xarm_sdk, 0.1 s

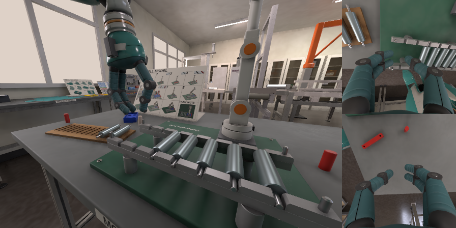R 301 -402 192, 0 0 -100, 86 -51 0, 24, tips 0 -21 145, 12 20 146, -12 19 146. L 456 72 111, -7 -13 -99, -41 -90 15, 24, tips 0 21 145, 12 -20 146, -12 -20 146. Base. Head -2 15. Camera 191 -3 162, 97 -3 -26, -3 -100 0
right.set_servo_cartesian([300.7, -401.8, 192.1, 179.9, 0.0, 59.4])
right.set_gripper_position(160)
right.move_thumb(0.0, -21.1, 144.9)
right.move_index(11.5, 20.2, 146.5)
right.move_middle(-11.5, 19.3, 146.3)
left.set_servo_cartesian([455.6, 72.0, 111.0, 171.5, 0.6, -24.9])
left.set_gripper_position(161)
left.move_thumb(0.0, 21.2, 144.8)
left.move_index(11.5, -19.8, 146.0)
left.move_middle(-11.5, -19.7, 145.9)
base.move(0.0, 0.0, 0.0)
head.move(-1.8, 14.9)

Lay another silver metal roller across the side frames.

right.set_servo_cartesian([300.8, -401.8, 192.4, 179.8, 0.0, 59.4])
right.set_gripper_position(162)
right.move_thumb(0.0, -21.2, 144.8)
right.move_index(11.5, 20.3, 146.4)
right.move_middle(-11.5, 20.4, 146.4)
left.set_servo_cartesian([495.5, 120.3, 106.0, 174.8, 0.3, -21.9])
left.set_gripper_position(175)
left.move_thumb(0.0, 22.2, 145.0)
left.move_index(11.5, -20.9, 146.2)
left.move_middle(-11.5, -20.8, 146.1)
